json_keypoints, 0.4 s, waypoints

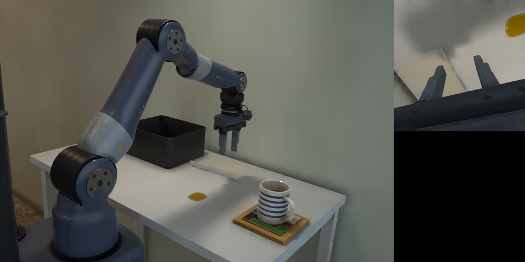R 596 -11 120, 0 -1 -100, -100 6 0, 50. Base. Camera -377 -680 534, 74 61 -29, 65 -76 5
{"arm": {"points": [596.0, -10.3, 240.1, 630.3, -13.5, 120.0, 560.9, -9.4, 120.2]}, "base": [0.0, 0.0, 0.000]}

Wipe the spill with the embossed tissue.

{"arm": {"points": [634.4, 67.3, 182.5, 669.1, 69.0, 62.5, 599.8, 64.1, 62.5]}, "base": [0.0, 0.1, 0.001]}
